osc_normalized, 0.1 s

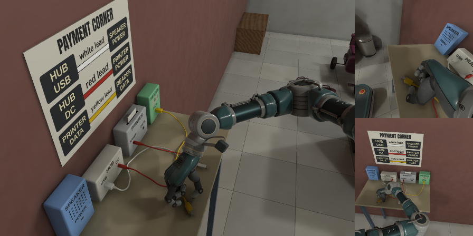R 481 -75 18, -29 18 -94, 54 84 0, 19, tips 17 23 106, 17 71 108, 6 43 74, -10 41 66, -22 39 60. Base. Camera 286 395 702, 34 -72 -61, -90 -43 0

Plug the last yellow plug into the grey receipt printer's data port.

[0.005, -0.005, -0.017, 0.001, 0.000, -0.028, 0.60, 0.000, 0.000, 0.000, 0.000, 0.000, 0.000, 0.000, 0.000, 0.000, 0.000, 0.000, 0.000, 0.000, 0.000, 0.000, 0.000, 0.000, 0.000]
